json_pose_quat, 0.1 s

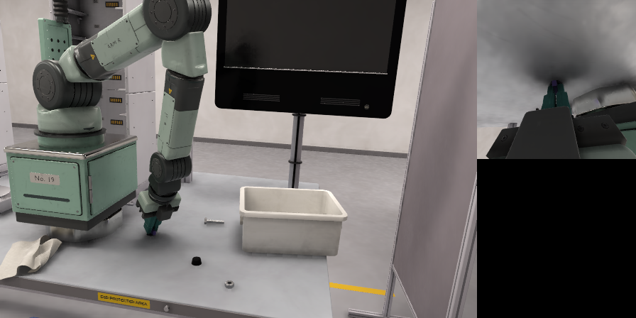R 193 2 23, -38 32 -87, -65 -76 0, 7. Camera 565 -804 426, -17 96 -24, 98 19 4
{"arm": {"position": [0.193, 0.002, 0.023], "rotation": [0.089, -0.907, 0.334, 0.242], "gripper": 0.007}}

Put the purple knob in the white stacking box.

{"arm": {"position": [0.198, -0.001, 0.039], "rotation": [0.088, -0.908, 0.330, 0.243], "gripper": 0.000}}
